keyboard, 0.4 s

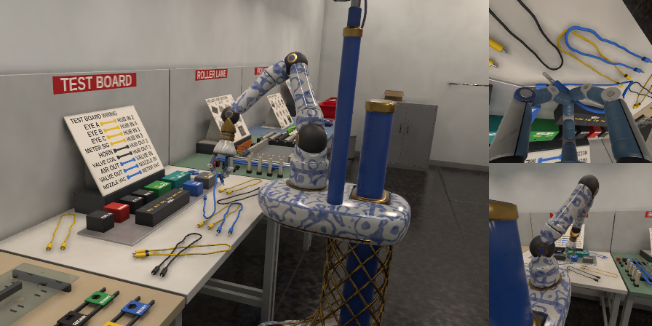R -71 485 1648, -10 95 -28, -30 -30 -91, 1, tips 0 -8 129, 8 2 135, -10 1 134. Base. Camera 597, 1 25 97, 100 -5 0

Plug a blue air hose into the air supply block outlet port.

> d3 r4 w13 k4 j1 x1 thumb 0 -3 2 index 4 3 5 middle -3 2 5
